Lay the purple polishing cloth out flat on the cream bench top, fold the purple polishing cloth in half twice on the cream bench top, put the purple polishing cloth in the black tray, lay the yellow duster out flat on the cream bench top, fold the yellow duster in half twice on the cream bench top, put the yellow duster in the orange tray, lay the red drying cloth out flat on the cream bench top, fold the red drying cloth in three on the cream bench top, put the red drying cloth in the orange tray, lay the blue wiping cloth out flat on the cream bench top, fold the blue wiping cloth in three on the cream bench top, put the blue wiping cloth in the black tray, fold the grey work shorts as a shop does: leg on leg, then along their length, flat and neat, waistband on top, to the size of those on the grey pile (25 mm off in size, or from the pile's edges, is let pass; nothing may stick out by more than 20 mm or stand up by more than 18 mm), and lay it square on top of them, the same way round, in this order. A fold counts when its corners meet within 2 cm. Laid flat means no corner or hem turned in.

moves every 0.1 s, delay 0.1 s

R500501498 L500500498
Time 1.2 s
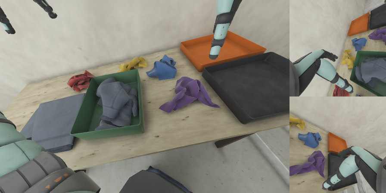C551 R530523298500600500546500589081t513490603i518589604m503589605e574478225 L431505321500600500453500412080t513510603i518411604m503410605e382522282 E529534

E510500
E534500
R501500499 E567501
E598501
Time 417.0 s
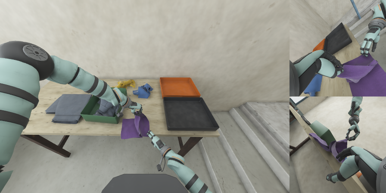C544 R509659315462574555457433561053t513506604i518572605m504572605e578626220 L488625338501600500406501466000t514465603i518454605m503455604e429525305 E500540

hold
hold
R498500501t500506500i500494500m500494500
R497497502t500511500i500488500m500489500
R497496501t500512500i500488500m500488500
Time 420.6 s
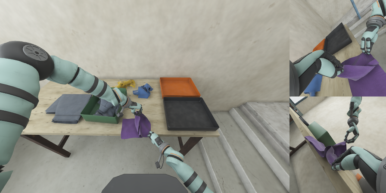C544 R507653317462575554457434561000t512534606i517541605m503540607e577626221 L488625338501600500406501466000t514465603i518454605m503455604e429525305 E500540

Rt502517495i499489496
hold
Rm502494497
hold
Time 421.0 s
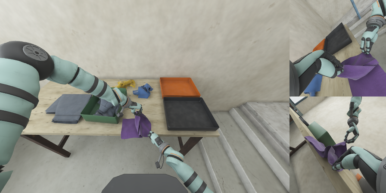C544 R507653317462575554457434561000t511535606i514541605m503540606e577626221 L488625338501600500406501466000t514465603i518454605m503455604e429525305 E500540

hold
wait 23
R500499499
R500496499500499500500
R500494500
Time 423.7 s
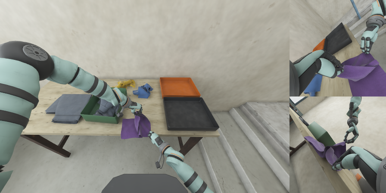C544 R507652316462575554457434561000t511534606i515541605m503540606e577626221 L488625338501600500406501466000t514465603i518454605m503455604e429525305 E500540

R501493500
R501493499
R500494499501500500500
R500496499
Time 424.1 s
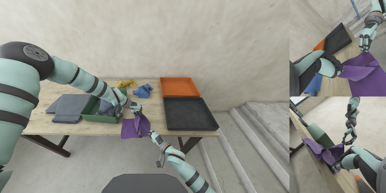C544 R507649316461575554456434561000t511534606i515541605m503540606e579626222 L488625338501600500406501466000t514465603i518454605m503455604e429526305 E500540

hold
hold
hold
hold
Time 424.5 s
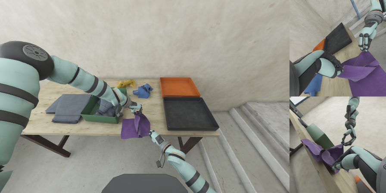C544 R507648316461574554456433560000t511534606i515541605m503540606e579626221 L488625338501600500406501466000t514465603i518454605m503455604e429525305 E500540

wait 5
R502496502499500499500 L497499500501499500500
R505489505498500498500 L494496501501497500500
R507483507497500497500 L491493502500495499500
R509478509496500497500 L489491503500495499500
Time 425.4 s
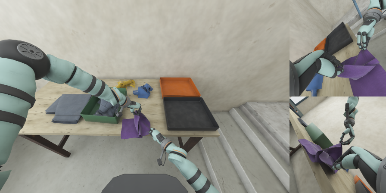C544 R509644318463576553455436562000t511534606i515541605m503540606e580626223 L486623339501600501407501463000t514465603i518454605m503455604e428525304 E500540

R511475511495500497500 L488489503501495499500
R511475512495500496500 L488489503501494499500
R510474512496501496500 L488488504501494499500
R510475512496501497500 L487489504501494499500
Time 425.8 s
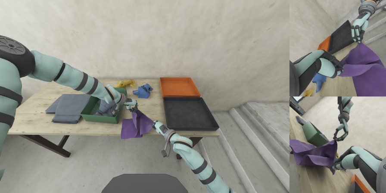C544 R513633323467582547452443566000t511535606i515541605m503540606e585625231 L481618341503600502411503455000t514465603i518454605m503455604e422521302 E500540

R511475512496500497500 L487489504500494499500
R510474512495500496500 L488488504500495499500
R510476514495500497500 L490487505501495499500
R508477515496500497500 L492485507501495499500
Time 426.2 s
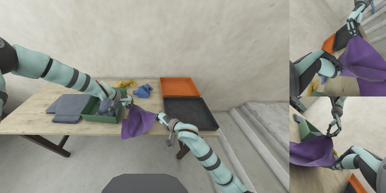C544 R518622329471587541449450570000t511535606i515541605m503540607e588622242 L476613343504600503415505448000t514465603i518454605m503455604e417518299 E500540

R506477516496500497500 L493483509501495498500
R506477517496500497500 L494483509501495498500
R506476517497500497500 L494483509502495499500
R506476517497501497500 L494483510502495499500
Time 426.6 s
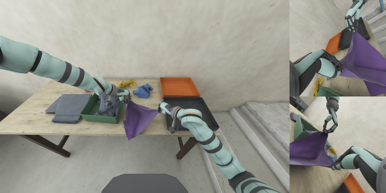C544 R521612336475590536447457573000t512535606i515541605m503540607e590617256 L473605347506600505420508441000t514465603i518454605m503455604e416513296 E500540

R506477517496501497500 L493483510501495499500
R506478517496500497500 L494482510501495499500
R506478517496500497500 L494483510501495499500
R506478517496500497500 L494483510501495498500
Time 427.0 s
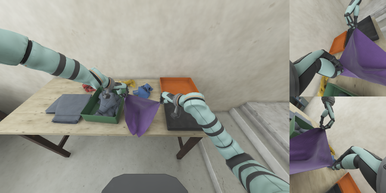C544 R524601344479593530446463576000t512535606i515541605m503540607e592609270 L470597352508599507424511435000t514465603i518454605m503455604e417507293 E500540

R506477518497500497500 L493482510502496499500
R506477518497500497500 L493482510502496499500
R506477517496500498500 L494481510502495499500i499507498m501504499e502490494
R506477517496500497500 L495481509501494499500e500492494
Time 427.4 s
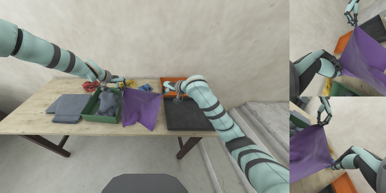C544 R527591352483595525444470577000t512535606i515541605m503541607e592599282 L467589357510599510429514431000t512465603i518454605m503452605e419503290 E500540

R504477517496500497500 L496480509501494499500m500505498
R502477518496501497500 L497480509501495499500e501492494
R502476518496501497500 L498478508502495499500
R502478517496500497500 L497480507502495499500t502492497e500493494
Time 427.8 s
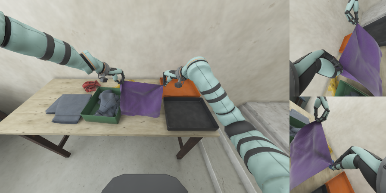C544 R528581360487598518443478579000t512534606i515541605m503541607e590588292 L466580362510599512435516426000t512465603i517455605m504452606e419499287 E500540

R502483513497500497500 L498483506501495500500e500496495
R502488509 L498488505
R502494505500500499500 L499494502500498500500
L499498500
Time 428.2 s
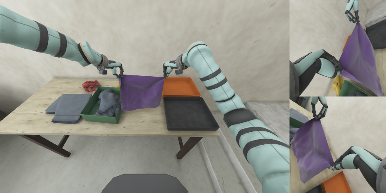C544 R529573366490599514443483580000t512534606i515541605m503540607e588578298 L465573365510599514439517422000t511465603i517455605m504452605e419496285 E500540

hold
L499501499501500500500
hold
hold
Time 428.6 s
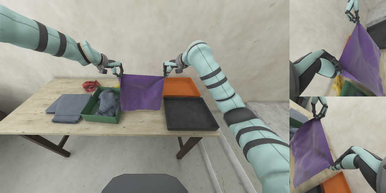C544 R529573366490599514442483580000t512534606i515541605m503540607e587577298 L465572365510598515440518422000t511465603i517455605m504452605e419496285 E500540

hold
hold
hold
hold
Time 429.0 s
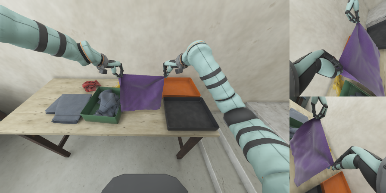C544 R529573366490599514442483580000t512534606i515541605m503540607e587577298 L465572365510598515440518422000t511465603i517455605m504452605e419496285 E500540

hold
hold
hold
hold
